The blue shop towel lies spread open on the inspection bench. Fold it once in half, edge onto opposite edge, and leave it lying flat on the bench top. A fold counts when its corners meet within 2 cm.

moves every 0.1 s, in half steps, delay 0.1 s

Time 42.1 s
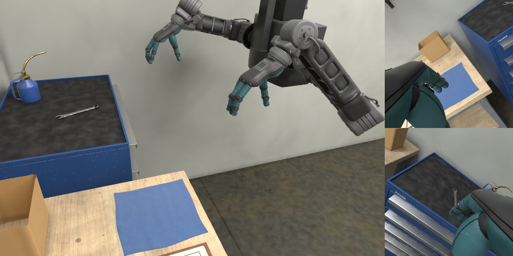C531 R476584521500600500407500463096t515488623i521606624m504606625r487607622e495563617 L544586429500600500593500537096t515512623i521394624m504394625r487393622e635597442

hold
B502500502
B506500509
B512500518
B519499528
B525498537
B532498545
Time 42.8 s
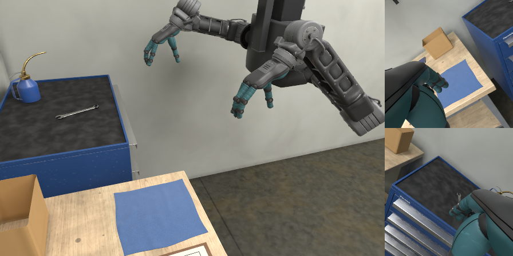C531 R475584514500600500409500459096t515488623i521606624m504606625r487607622e489563611 L548586425500600500591500541096t515512623i521394624m504394625r487393622e637597442

B538497553
B544494560
B549491567
B553488573
B557485578
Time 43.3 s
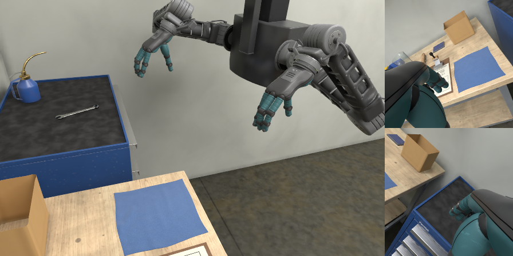C531 R471584483500600500418500442096t515488623i521606624m504606625r487607622e466563581 L559586411500600500582500558096t515512623i521394624m504394625r487393622e644597444

B560480581
B561475584
B561472586
B560468587
B558464587
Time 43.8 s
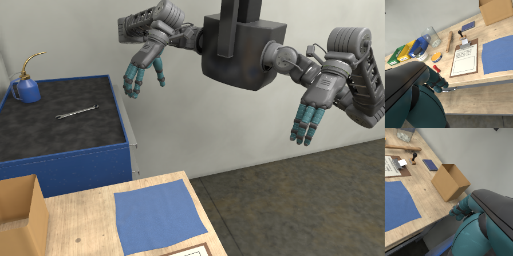C531 R472584440500600500441500419096t515488623i521606624m504606625r487607622e434563527 L578586400499600500559500581096t515512623i521394624m504394625r487393622e648598460

B554461585
B550459583
B545458580
B539459576
B534461570
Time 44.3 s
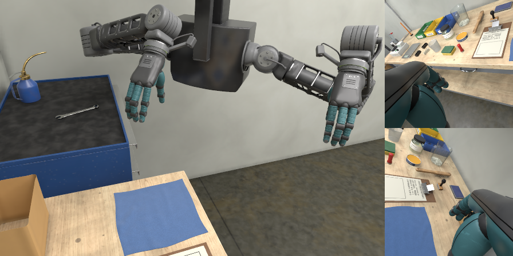C531 R479583411500600500468500405096t515488623i521606624m504606625r487607622e417563485 L593586404499600500532500595096t515512623i521394624m504394625r487393622e641597483

B528464564
B523467557
B518471549
B514475541
B510480533
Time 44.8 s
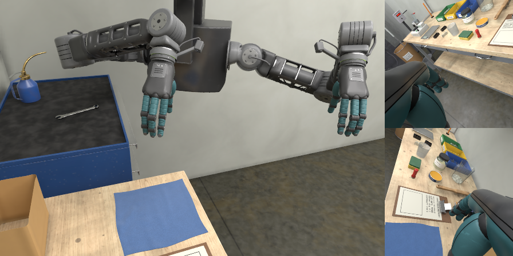C531 R488584399500600500488500401096t515488623i521606624m504606625r487607622e412563460 L601586416500600500512500599096t515512623i521394624m504394625r487393622e632597502

B507486524
B504492514
hold
hold
hold
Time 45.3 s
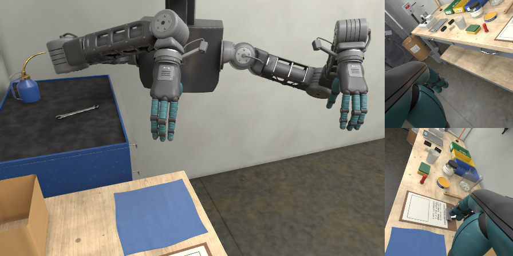C531 R492584397500600500494500400096t515488623i521606624m504606625r487607622e412563454 L603586420500600500506500600096t515512623i521394624m504394625r487393622e630597507

hold
hold
R496500499t500508501i500493501m500492500r500492500 L494500498t500492501i500507501m500508500r500508500
R493502496500498500500t500512501i500488501m500488500r500488500 L484500497t500489501i500512501m500512500r500512500
R486504491500496500500t500514501i500486501m500488500r500488500 L471502493500498500500t500486501i500514501m500512500r500512500
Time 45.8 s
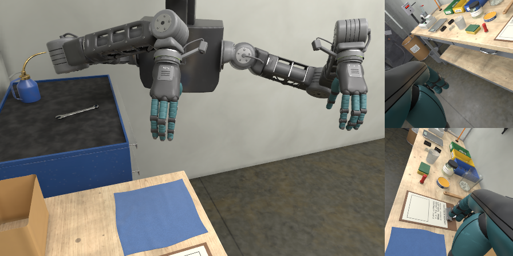C531 R491584397500600500494500400093t515493624i521600625m504601625r488602622e412563455 L603586420500600500506500600093t515507624i521400625m504399625r488398622e630597507

R478506489500494500500t500512500i500489500m500488500r500488500 L457502488t500488500i500511500m500512500r500512500
R471508485500492500500t500512500i500489500m500488500r500488500 L444504486498496499500t500488500i500511500m500512500r500512500
R464512480500492500500t500512500i500490500m500488500r500488500 L432504484498494499500t500488500i500510500m500512500r500512500e500470481
R461516479500490500500t500504500i500499500m500499500r500495500 L420508481499494502500t500496500i500501500m500501500r500505500e485502449
R455522477500488500500t501518498i500491499m500496499r500496500 L409510475499494502500t501481498i500509499m500504499r500505500e467530418
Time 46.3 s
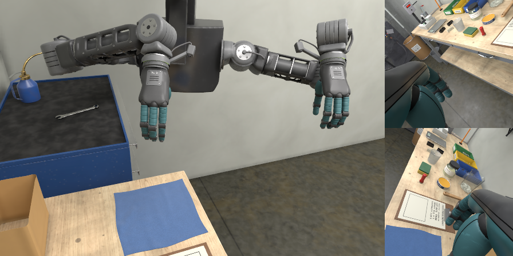C531 R485586393500600500500500400055t515512625i521582626m504582625r488582622e407565455 L589587417501600500502500600055t515488625i521418626m504418625r488418622e631590506

R454526475498486499500t500503500i500496500m500495500r500496500 L399514474500496500500t500497500i500504500m500505500r500504500
R454534475498486499500i500496500m500495500 L395514475500494500500i500504500m500505500
R457540476500486500500m500497500r500498500 L395516475500494500500t499505500m500503500e450518415
R461544479500486500500t500498500m500499500 L395520475500494500500t500502500m500501500e449504423
R464548480500486500500 L395524475498494499500e452494432
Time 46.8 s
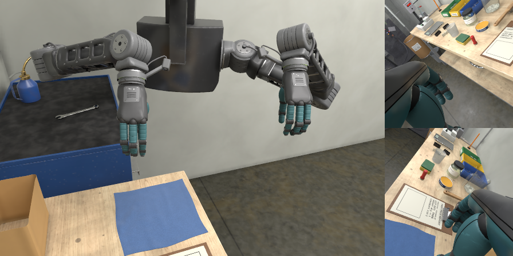C531 R472595386500600500514500401046t515516624i521577626m504578625r488578622e395573459 L561591410500600500497500600046t515483624i521423626m504422625r488422622e618597480

R468552483500486500500 L393526474497494501500e447494435
R471558485500486500500 L397532475499492502500e444498438
R475558486498486499500 L399536476499492502500e446492445
R478560489498486499500 L400542476500494500500e441498448
R482560492500486500500 L402546477498494499500e432506449
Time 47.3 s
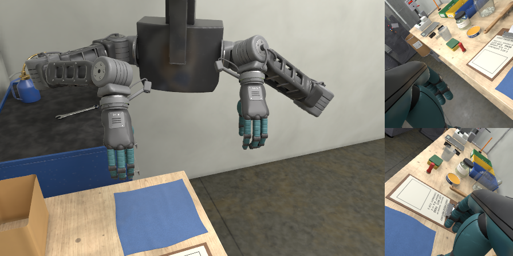C531 R465609382500600499526499404046t515516624i521577626m504578625r488578622e388580462 L534600403500600499490501600046t515484624i521423626m504423625r488422622e604595464

R483564493500486500500 L404556478498494499500
R486562491499486497500 L411562478497494501500
R489562494499486497500 L418572480499494502500
R491562495500486500500 L428578483500494500500
R494560498500488500500 L440582485500494500500
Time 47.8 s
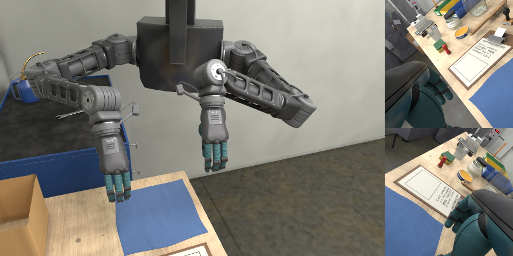C531 R462624381501600499537499407046t515516624i521577626m504578625r488578622e385587464 L513614398500600499485501599046t515484624i521423626m504423625r488422622e590600456

R496556499500488500500 L453584489498494499500
R496552499500490500500 L468582494e480530502
R498546499498490499500 L478576495500496500500e490526505
R498538499500492500500 L489562496499496502500e494522506
R500528500500494500500 L492552498499496502500
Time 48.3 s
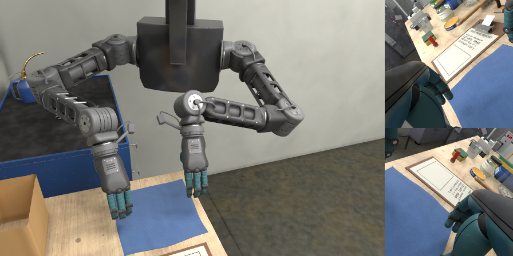C531 R461637380501600499546498411046t515516624i521577626m504578625r488578622e384593465 L504635396501600499481501598046t515484624i521423626m504423625r488422622e581608455

R500520500500496500500 L498536499
R500514500500496500500 L500522500
R500506500 L502510501
hold
hold
